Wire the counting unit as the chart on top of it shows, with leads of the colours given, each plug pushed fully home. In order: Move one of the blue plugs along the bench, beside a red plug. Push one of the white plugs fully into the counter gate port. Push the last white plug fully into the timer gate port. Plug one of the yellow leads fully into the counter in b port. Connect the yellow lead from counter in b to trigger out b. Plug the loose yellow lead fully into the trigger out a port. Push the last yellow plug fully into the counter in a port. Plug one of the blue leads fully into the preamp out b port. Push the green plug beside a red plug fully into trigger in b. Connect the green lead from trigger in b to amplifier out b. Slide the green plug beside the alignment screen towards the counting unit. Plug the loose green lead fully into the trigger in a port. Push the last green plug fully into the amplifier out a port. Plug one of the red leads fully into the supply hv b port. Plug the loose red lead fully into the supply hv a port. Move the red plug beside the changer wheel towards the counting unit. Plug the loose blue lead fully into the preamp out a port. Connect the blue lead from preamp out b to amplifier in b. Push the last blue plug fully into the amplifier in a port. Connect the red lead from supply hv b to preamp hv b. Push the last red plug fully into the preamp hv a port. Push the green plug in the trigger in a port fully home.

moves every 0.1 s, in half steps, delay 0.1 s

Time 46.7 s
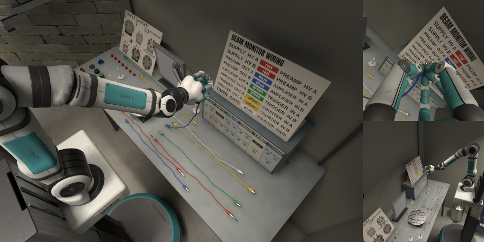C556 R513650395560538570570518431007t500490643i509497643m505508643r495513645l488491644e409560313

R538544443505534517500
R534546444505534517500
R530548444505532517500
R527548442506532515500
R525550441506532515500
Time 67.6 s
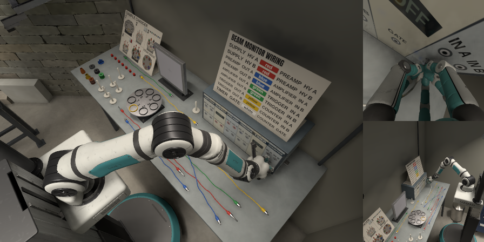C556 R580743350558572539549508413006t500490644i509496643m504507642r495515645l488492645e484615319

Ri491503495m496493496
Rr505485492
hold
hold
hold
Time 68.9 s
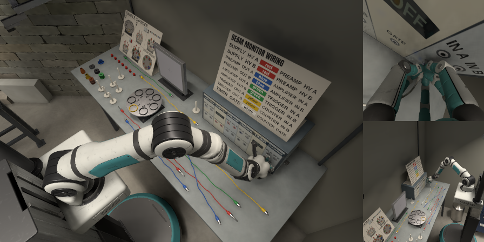C556 R580743351559569541550509414006t500490644i509496643m504507643r495515646l488492646e485616318

R496502495524496474500t500489502i511497502m508510503r494503500l493501500
R496500495524496474500t500485502i515496503m511514504r491507501l487499501
R494500493524496474500m510513504r490507502l487500502
R494502493524496474500i509497502r490506501l488501501
R494506493524496474500r496502501l494501501
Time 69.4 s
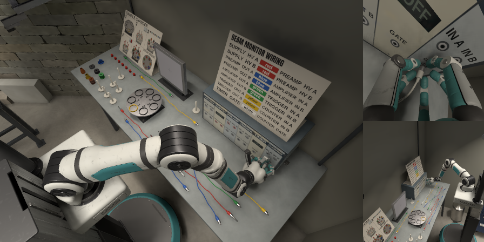C556 R580743350571543556556515418035t500475646i523492646m515520646r485522647l475492647e488625313

R494510493520496476500r499500500l499500500
R492514494512498484500t500499500r501499500l502500500
R495514495
R495506497
hold
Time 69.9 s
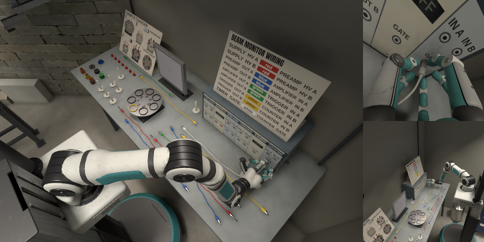C556 R579746349574529561559516421037t500474646i525492647m516521647r484522647l474492647e490634310

hold
Rt500501500i498501500m499498500r502498500l501500500
Rt500504500i495502500m497496500r503496500l505501500
Rm497496500r503496500
Rt500504500i495502500m497496500r503495500l505501500
Rt500504501i495502500m496495500r504495500l505502500
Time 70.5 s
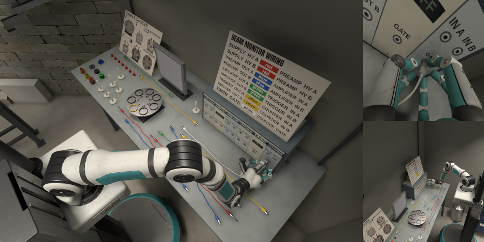C556 R579746349574529561559516421030t500477646i522493647m513518647r487518647l478493647e490635310

Rt500504501i495501500r504495500l505502500
Rt500505500i495501500m496495500r504495500l505502500
Rt500506500i495501500m496495500r504495500l505502500
Rt500506500i495502500m496495500r504495500l505502500
Rt500505500i495502500m496495500r501498499l501500500
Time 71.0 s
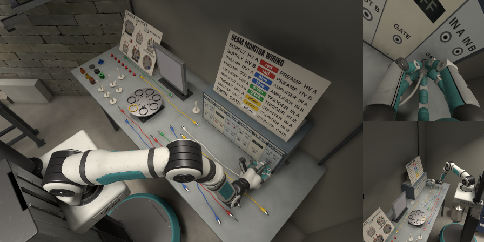C556 R579746349574529561559516421016t500483647i516495647m509513647r491513648l484495647e490635310

R498498501t500506499i494502499m496495499l500500499
Rt500503499i497501499m498497498r503496498l504501498
Rt500509495i489504493m493489492r509488493l513504493
Rt500514492i483506488m489483487r514481488l521507489
Ri482506488r513482487
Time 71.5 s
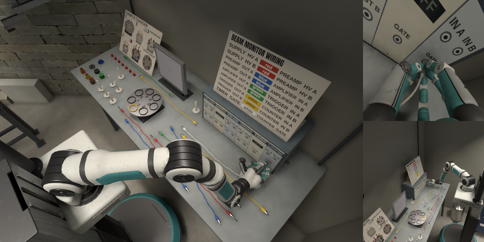C556 R579746349574529561559516421010t500487647i512496647m507510648r492511648l485495647e490635310

Rl519506489
Rt500514492m488484487r512482487l519506488
Ri482506488m488483487r513482486
Ri481506488r513481486l520507488
Rt500515491i481506487m487482486r513481485l520507487
R500496500499498502500i480506487
R502494501497496505500i480506486m487482485r514480484l521507485
R505496505497498503500t500516490i479507485m486481484r514479483l523508485
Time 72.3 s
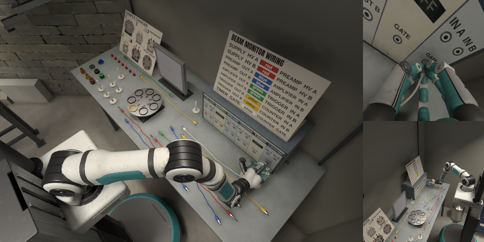C556 R579746349573530561559516421008t500487647i511496647m507509647r493510648l487496647e490634310

R509496508t500518489i477508483m485479482r516477481l525508483
R509496510
R512496511
R514496513
R515498515
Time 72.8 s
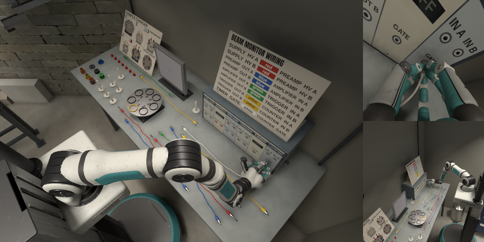C556 R580745349572532561560516421008t500488647i511496646m506509647r493510647l487496647e490634310

hold
hold
hold
R508498506t500514491i481506487m488482486r513481485l521507486
R505498503t500502496i495502495m497495494r504494493l507502494
R502498501t500490499i510497500m506508499r494507498l492498499
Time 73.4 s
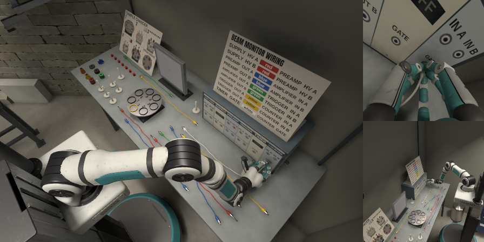C556 R580745350572532561560516421008t500488647i511496646m506509647r493510647l487496647e490634311

R501496502t500487500i514496501m509512500r491511500l488496500
R498496499t500486501i515495502m510514501r491513501l486496501
R492496494t500492501i510497501m507509501r494509501l490497501
R489496491t500498500i504499500m503504500r498503500l496499500
R487496491498500501500t500499500i502499500m501502500r499501500l499500500
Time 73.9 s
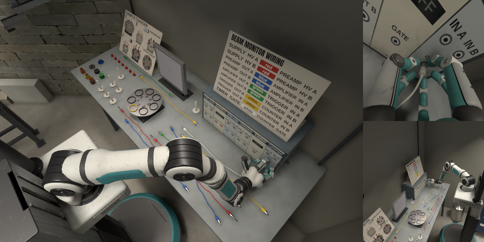C556 R580745350572532561560516421037t500473646i525492647m515521646r485521646l475492646e490634311

R484488488495500505500t500498500i502499500m501502500r499502500l498500500
R481476485491500511500
R479462483484500517500
R479452483479498523500
R479442483476498526500
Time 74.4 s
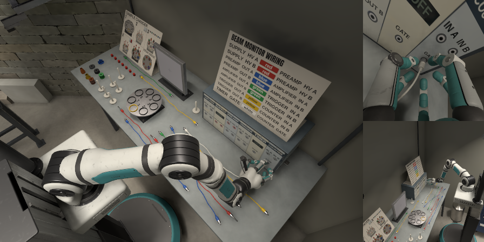C556 R576741346570542558558515420042t500471646i528491646m517524646r483524646l472491646e488623309

R474440482476498526500
R452450491484486517500
R428464504492472509500
R417480524497464505500
R414492541498464507500
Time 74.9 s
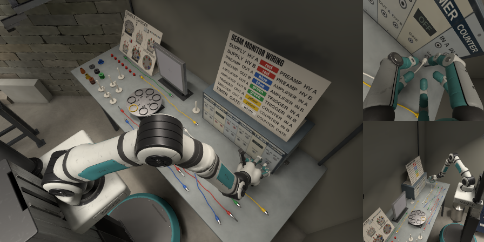C556 R564729343555562556564512424043t500471646i528491646m517524646r483524646l472491646e478602308

R415500558498466507500
R419504565500466506500
R419510565500464508500
R420514562500466508500
R423514564500466506500
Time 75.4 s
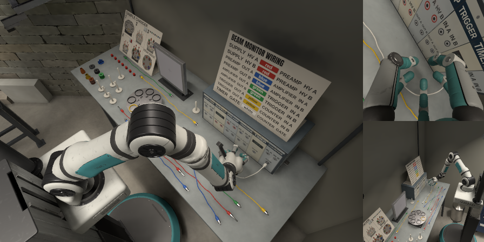C556 R542729358530566569584515448043t500471646i528491646m517524646r483524646l472491646e475598313

R423514564500464506500
R425516565500464506500
R429518566500464506500
R432520567499464504500
R435520564499464504500
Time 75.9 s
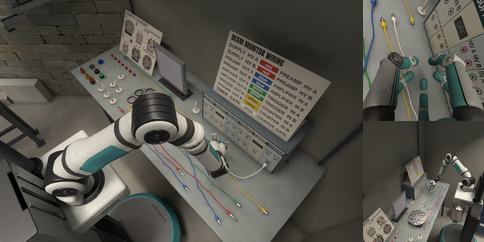C556 R521734377503567574595520478043t500471646i528491646m517524646r483524646l472491646e476600322

R438522561499464504500
R444524558499464502500
R446526553500464500500
R452524549500464500500
R457528546498464501500
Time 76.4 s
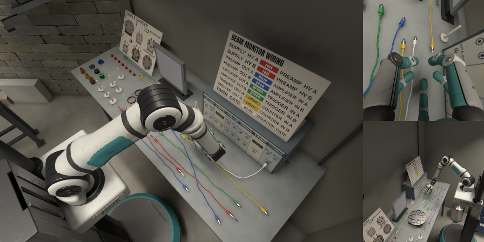C556 R504741394476568570597522511043t500471646i528491646m517524646r483524646l472491646e477607335

R462532540498464499500
R471532529498468499500
R483528520498474499500
R492516509499486498500
hold
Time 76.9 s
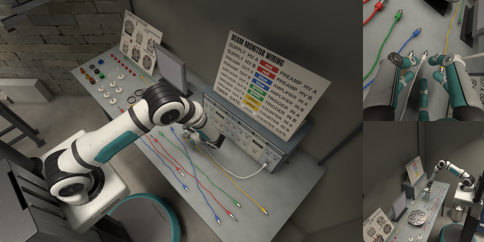C556 R494750404456570557588523541043t500471646i528491646m517524646r483524646l472491646e477618346

hold
hold
hold
R502498499
R501498498
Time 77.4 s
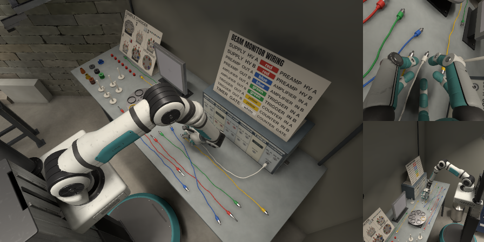C556 R495751404456570557588522541043t500471646i528491646m517524646r483524646l472491646e477618346

hold
hold
hold
R488500518
R477502538
R474504547
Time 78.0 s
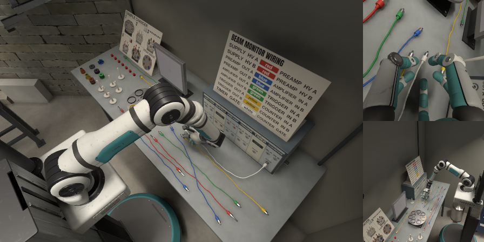C556 R494751405456570557588522541043t500471646i528491646m517524646r483524646l472491646e477618347

R473504545501502502500
R478508531
R486516516
R491518507
R496516501
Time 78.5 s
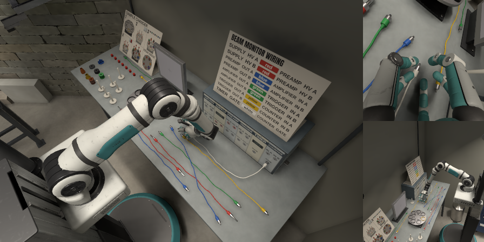C556 R488753415456569557588523541043t500471646i528491646m517524646r483524646l472491646e474620354

R499510498
R499506498t500501500i499501500m500499500r500499500l501500500
R499504498t500505500i495502500m498497500r502496500l505501500
R499504498t500508500i492503500m496494500r504493500l507502500
R499506498t500511500i490503500m494492500r505492500l509503500
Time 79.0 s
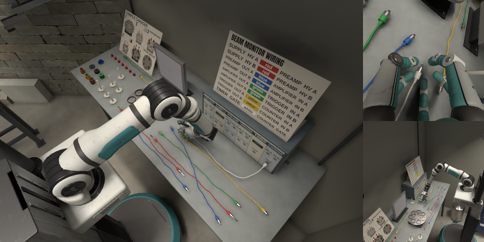C556 R488757416456569557589523541038t500473646i526492647m516523646r485522646l475491646e475623354

R498506499t500505500i495501500m494491500r505492500l509503500
Rt500505500i495502500m497496500r499501500l504502500
Rt500503500i496501500m497496500r497502500l504503500
Rt500503499i495502498m498498498r501496498l503503498
Rt500503498i495502497m498497497r502493498l504504497
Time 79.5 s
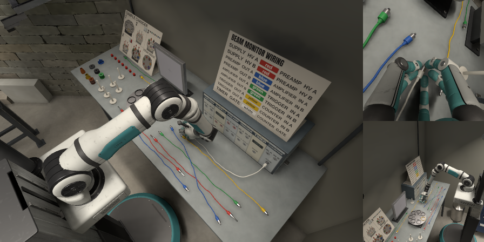C556 R488758416456569557589523541022t500482647i518494647m511515646r490518646l482492647e475624355

R499496498t500503498i494502496m497496497r503492497l506504496
R499486498t500506496i491503494m495493495r505488494l510506493
R499476498t500504497i495502496m497496497r503491495l507505495
R499468498t500504497i494502496m496495496r504489494l509507494
R499460498t500504498i495502497m497495497l508507495
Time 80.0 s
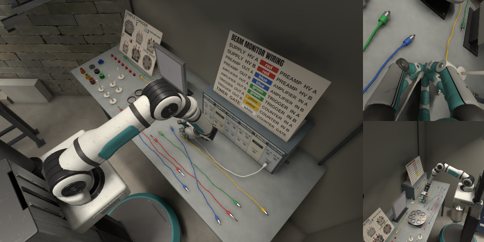C556 R488755416456569557589523541011t500487643i510497642m506509642r494515644l487491644e474622354

R499454498r503489494
R501450496500502500500r503489495l508507495
R507452490500514500500i495502497
R513458482498528501500t500504498r503488495l509508495
R523468471497536503500m497495497
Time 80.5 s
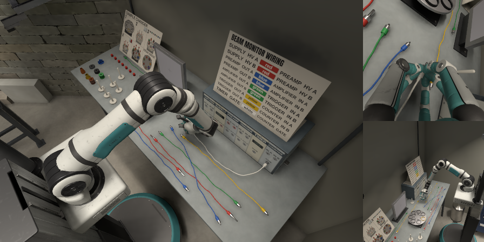C556 R489744415459569559590523536009t500488643i509497642m506509642r495515644l488491644e471611351

R533476462497538503500i494502497
R543480454496538501500
R550484450498536501500
R555488445498536501500
R558492442496538501500
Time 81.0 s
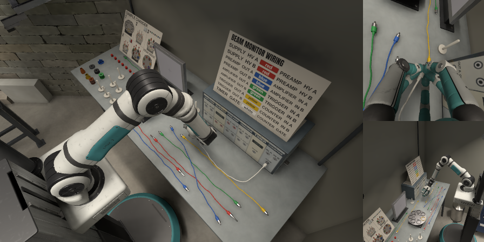C556 R499737405480571568597525503009t500488643i509497642m506508642r495515644l488492644e471602342

R560494439496538501500
R561496437496536501500
R565496436498536499500
R569498435498538499500
R571500436496538499500
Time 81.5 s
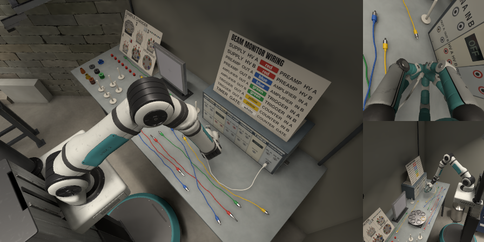C556 R517736388504573569591525468009t500488643i509497642m506508642r495515644l488492644e473599332

R574500437495536497500
R576504439497536497500
R580508440497538497500
R585510442497538497500
R587512446499538496500
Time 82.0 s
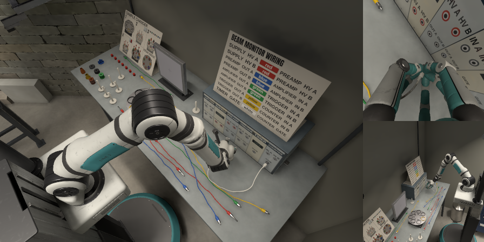C556 R539738371528574561575523438009t500488643i509497642m506508642r495515644l488492644e476600324

R585514457499538496500
R584516472499536498500
R566514491499530498500
R544512508499522498500
R520506511499512498500
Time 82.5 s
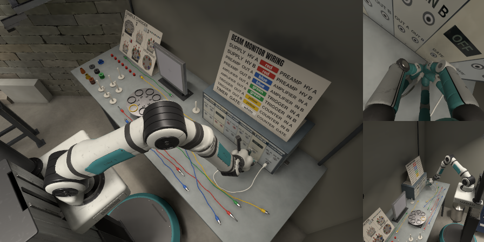C556 R562742360547574548551522417009t500488643i509497642m506508642r495515645l488492644e481608322

R504500505
hold
hold
hold
hold
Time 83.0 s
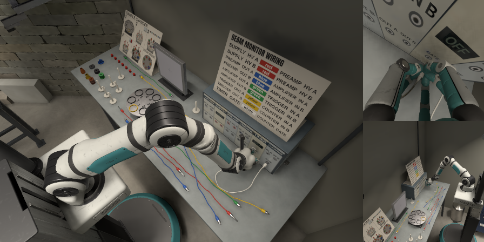C556 R565743362550574545547521414009t500488643i509497642m506508642r495515645l488492644e481610324

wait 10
R502498506501498498500
R506500513
R505500511501498498500
R504500507
R504498505
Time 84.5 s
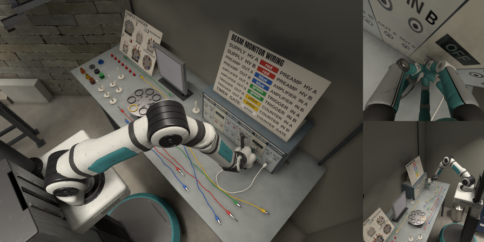C556 R566743364550573547548521415009t500488643i509497642m506508642r495515645l488492644e481611325

R504496505
R506494507r503488494
R506494507
hold
hold
